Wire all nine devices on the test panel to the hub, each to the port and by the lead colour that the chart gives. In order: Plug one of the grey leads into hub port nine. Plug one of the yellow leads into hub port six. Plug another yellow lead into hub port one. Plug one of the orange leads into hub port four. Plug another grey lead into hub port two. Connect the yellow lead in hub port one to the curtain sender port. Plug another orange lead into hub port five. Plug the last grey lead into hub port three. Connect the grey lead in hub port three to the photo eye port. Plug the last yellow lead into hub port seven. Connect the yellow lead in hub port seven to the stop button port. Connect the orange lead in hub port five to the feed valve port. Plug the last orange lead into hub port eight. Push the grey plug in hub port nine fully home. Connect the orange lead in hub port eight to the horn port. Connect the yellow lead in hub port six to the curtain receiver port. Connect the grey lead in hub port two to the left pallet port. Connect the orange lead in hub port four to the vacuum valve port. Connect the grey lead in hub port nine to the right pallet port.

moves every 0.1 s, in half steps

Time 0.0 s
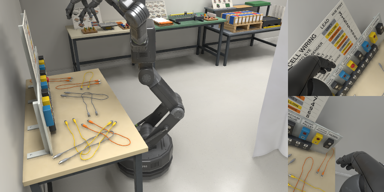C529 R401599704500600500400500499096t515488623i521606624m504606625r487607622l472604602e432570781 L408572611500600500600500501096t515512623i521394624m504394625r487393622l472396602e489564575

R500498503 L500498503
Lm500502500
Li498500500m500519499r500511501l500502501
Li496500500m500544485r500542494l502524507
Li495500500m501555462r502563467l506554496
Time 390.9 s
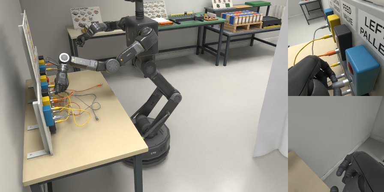C529 R358664762462583459427501569012t517528606i517566608m507544574r490540566l479539560e415640839 L360681587461590482458501591002t518467607i518444609m507455563r490457556l478458551e443658637

L496498498498498507500t500493496i502512493
L496498498499498508500t501491495i503513492
L495498496499498508500t501489494i503515490
L492498496498498507500t501488493i503516489
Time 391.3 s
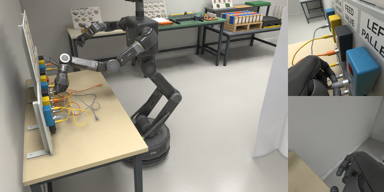C529 R358664762462583459427501569012t517528606i517566608m507544574r490540566l479539560e415640839 L359681586457588480457500590002t517467606i518444609m507455563r490457556l478458551e444659637

L492498496498498507500t502486492i504518488
L492496496498498507500t503485491i504519487
L490496497498500507500
L489496495498500504500
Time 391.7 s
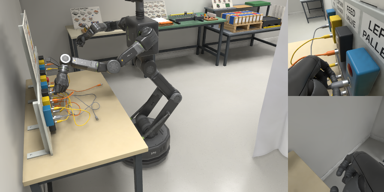C529 R358664762462583459427501569012t517528606i517566608m507544574r490540566l479539560e415640839 L359681586454586478456500590001t516466606i518444609m507455563r490457556l478458551e444660637

L489496495
L489496495
hold
hold
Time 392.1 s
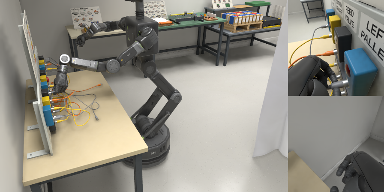C529 R358664762462583459427501569012t517528606i517566608m507544574r490540566l479539560e415640839 L358682586454586477455500589001t517466606i518444609m507455563r490457556l478458551e443659638

L497496500
L502496499
L506496501
L507496502t502488494i503515491
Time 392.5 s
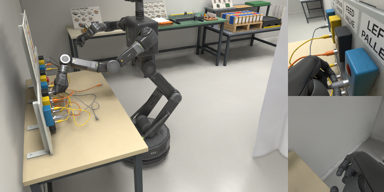C529 R357664762462583459427501569012t517528606i517566608m507544574r490540566l479539560e415640839 L358682586454586477456500590002t518467606i519444609m507455563r490457556l478458551e444660637

L504496502t500496498i501505497
L503496500t499500500i500499500
Lt499501500
L504492499t500503500i500499499
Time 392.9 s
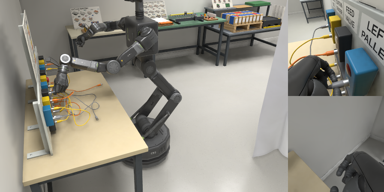C529 R357664762462583459427501569012t517528606i517566608m507544574r490540566l479539560e415640839 L358681586454586477456500590004t517467607i518441610m507455563r490457556l478458551e444660637

L512474503t500503499i500499499
L528454512t500506500i500494499m500500502r500501501l500501501
L551450532500508500500t500505500i499492499m500501506r500501502l500500503
L568454552500516500500t500502500i499494499r500502506l500501503e550552483
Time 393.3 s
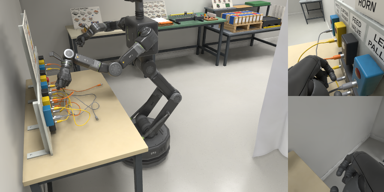C529 R357664762462583459427501569012t517528606i517566608m507544574r490540566l479539560e415640839 L365673591453586479459500591013t517474607i518435608m507456567r490458558l478459553e447663636

L569474574500534500500t500499500i499498499m500500506r500501504l501502506e564562486
L554496587500550500500m500500506r501503504l501501503e570564491
L541512587500560500500r500502503l500500503e571560493
L528516576500564500500r500501503l500500502e568548488
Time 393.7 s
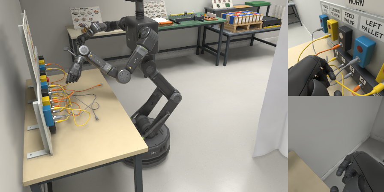C529 R358664762462583459427501569012t517528606i517566608m507544574r490540566l479539560e415640839 L375672609448585496493500600012t517472607i517434608m507456573r490461563l478460557e461676634

L525516568500566500500m499500501e567538483
L523518562501564502500e565530480
L525518561501564502500m500500501r500499501l501500501
L525518561501564502500r500499501
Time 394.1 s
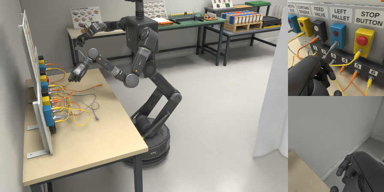C529 R358664762462583459427501569012t517528606i517566608m507544574r490540566l479539560e415640839 L379676623451585519537501593012t517472607i517434608m506457574r490460565l479460559e474683630

L525518561501564502500r500499501l500501501
L524518560501564502500
L524518560500564500500
L522518561502564499500
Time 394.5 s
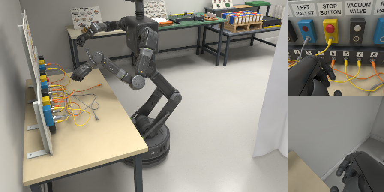C529 R358664762462583459427501569012t517528606i517566608m507544574r490540566l479539560e415640839 L384680637464585539574501567012t517472607i517434608m506457574r490460566l478461560e484684627

L522520561503564500500l501500500
L522520563503564500500
L520522562503562500500
L520520562503562500500
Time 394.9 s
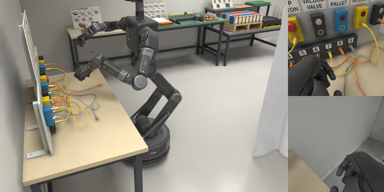C529 R358664762462583459427501569012t517528606i517566608m507544574r490540566l479539560e415640839 L389684651485584552596500528012t517472607i517434608m506456574r490460566l479461560e488683623

L520522562503562500500
L519522563501564502500
L519522563501564502500
L519522563502562499500
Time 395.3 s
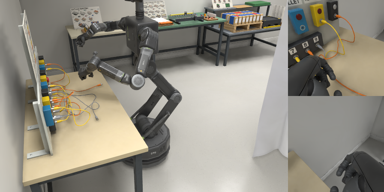C529 R358664762462583459427501569012t517528606i517566608m507544574r490540566l479539560e415640839 L394689664509584553598501483012t517472607i517434608m506456574r490460566l479461560e484682623

L517526564502562499500
L517530567502564499500
L517538571502562499500
L517546574500560500500
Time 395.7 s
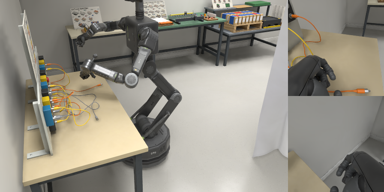C529 R357664762462583459427501569012t517528606i517566608m507544574r490540566l479539560e415640839 L398696678532583545581500442012t517472607i517434608m506457574r490460566l479461560e475681627

L519566573500554500500
L519582567500542500500
L517578547500526500500
L513560525
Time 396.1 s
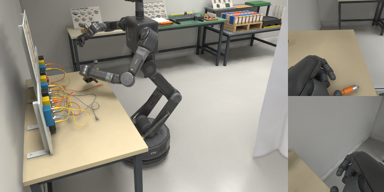C529 R357664763462583459427501569012t517528606i517566608m507544574r490540566l479539560e415640839 L401712690543583534563500422012t517472607i517434608m506456574r490460566l479461560e468683636

L508534507
hold
L502498499
hold
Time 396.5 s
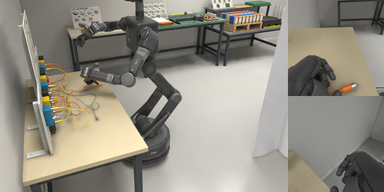C529 R358664762462583459427501569012t517528606i517566608m507544574r490540566l479539560e415640839 L402715691543583535563500422012t517472607i517434608m506456574r490460566l479461560e469684637

hold
L508506504
L518514511502500499500
L523522515
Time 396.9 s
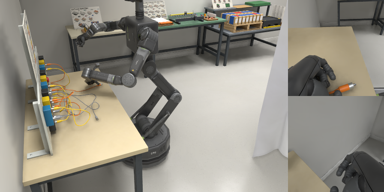C529 R357664762462583459427501569012t517528606i517566608m507544574r490540566l479539560e415640839 L404717693543583535563500422012t517472607i517434608m506456574r490460566l479461560e471685638

L522526516
L517528513500498500500
L510526507
L504520502
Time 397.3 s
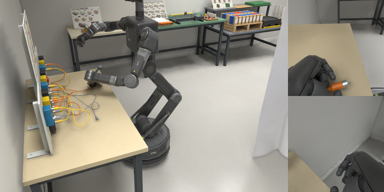C529 R358664762462583459427501569012t517528606i517566608m507544574r490540566l479539560e415640839 L407722695543583535564500423012t517472607i517434608m506456574r490460566l479461560e474688639

L502514499
hold
Lr500500501
hold
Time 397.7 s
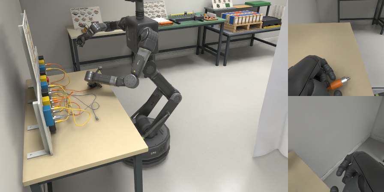C529 R358664762462583459427501569012t517528606i517566608m507544574r490540566l479539560e415640839 L407723695543583535564500423012t517472606i517434608m506457574r490460566l479461560e474688639

Lt500496500i500504500
Lt500495500i501505500
L500504497i501505500
Li501505500
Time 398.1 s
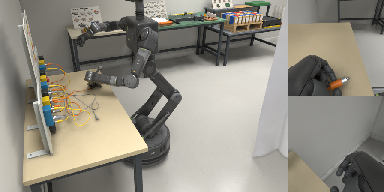C529 R358664762462583459427501569012t517528606i517566608m507544574r490540566l479539560e415640839 L407723695543583535564500423005t518468606i518438608m506457574r490460566l479461560e474688639

Li500505500
Li500503500
Lt500496498i501505497m500500499r500500499l500500499
Lt501489495i502511494m500500497r500500497l500500498
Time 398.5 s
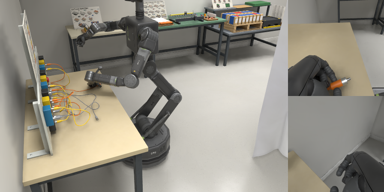C529 R358664763462583459427501569012t517528606i517566608m507544574r490540566l479539560e415640839 L407723695543583535564500423003t518467606i519442607m507456574r490460565l479461559e474688639

Lt502483491i504517490l501500497
Li503516491m500500497r500500497
L502488496m500500497r500500497l501499497
L502468496t502483491m500500497r500500497
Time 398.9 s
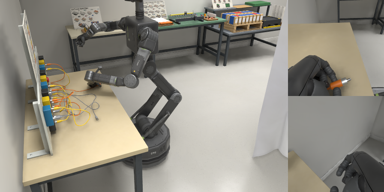C529 R358664763462583459427501569012t517528606i517566608m507544574r490540566l479539560e415640839 L407722695543583535563500423001t518466606i519443607m507456569r490460562l479461556e474688639

L496436495499490498500t501486492i502514492m500500497r500500497l500500498
L491410494495476496500t501491495i501510495m500500497r500500497l500500498
L483408487494462495500t501493497i500508497m500500497l500500498
L477422482491452491500t501491496i501509495m500500497r500499497l500499498
